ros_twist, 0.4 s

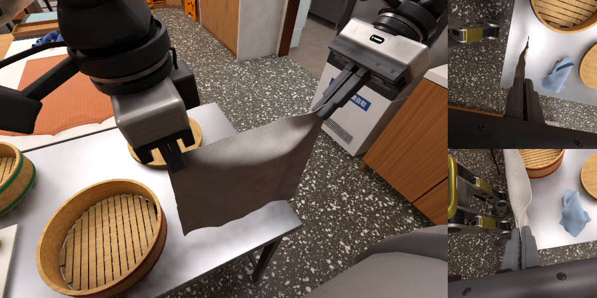R 298 -287 1110, -2 61 -79, 100 2 0, 2. L 293 -45 1112, 1 -11 -99, 100 2 1, 2. Base. Head -24 48. Camera 112 -32 1322, 61 -27 -74, -41 -91 0

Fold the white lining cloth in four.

right_twist: {linear: {x: -0.031, y: -0.026, z: -0.026}, angular: {x: 0.00, y: 0.00, z: 0.00}}
right_gripper: {position: 0.000}
left_twist: {linear: {x: -0.031, y: -0.021, z: -0.024}, angular: {x: 0.00, y: 0.00, z: 0.00}}
left_gripper: {position: 0.000}
cmd_vel: {linear: {x: 0.000, y: 0.000}, angular: {z: 0.000}}
head: {pan: 0.00, tilt: 0.00}
